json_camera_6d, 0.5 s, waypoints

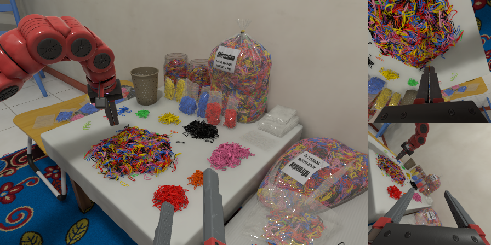R 5 99 342, 7 -56 82, 63 -61 -47, 80. L -206 -5 750, -2 65 76, -97 18 -18, 2. Camera 440, -1 -86 -51
{"right": {"position": [0.005, 0.099, 0.342], "rotation": [-0.770, -0.554, -0.316, 0.634, -0.615, -0.469], "gripper": 0.080}, "left": {"position": [-0.206, -0.005, 0.750], "rotation": [0.258, 0.738, -0.624, -0.966, 0.182, -0.185], "gripper": 0.002}}

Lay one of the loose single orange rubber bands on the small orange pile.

{"right": {"position": [0.005, 0.100, 0.342], "rotation": [-0.770, -0.554, -0.316, 0.634, -0.615, -0.469], "gripper": 0.080}, "left": {"position": [-0.126, 0.022, 0.692], "rotation": [0.716, 0.370, -0.592, -0.688, 0.517, -0.509], "gripper": 0.003}}
